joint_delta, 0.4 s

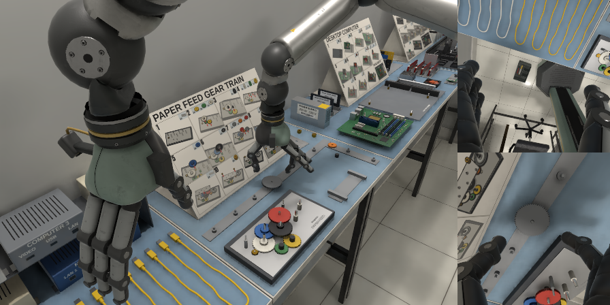R joints 106 28 -126 100 -61 10 -43, 525 -174 872, -2 0 -100, -92 -39 2, 70, tips 0 -45 145, 23 101 131, 0 43 146, -23 102 129. L joints -18 145 18 113 -56 42 -125, 474 340 1120, 0 0 -100, 0 -100 0, 126, tips 0 76 145, 23 -74 147, 0 -74 147, -23 -74 147. Torso joints 728. Base. Camera 233 533 1426, 44 -71 -55, -87 -49 -5

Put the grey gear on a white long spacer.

R462499494474516476469501t500500500i500502498m500500500r500500500 L499499500502501497501500 T502 B500500500
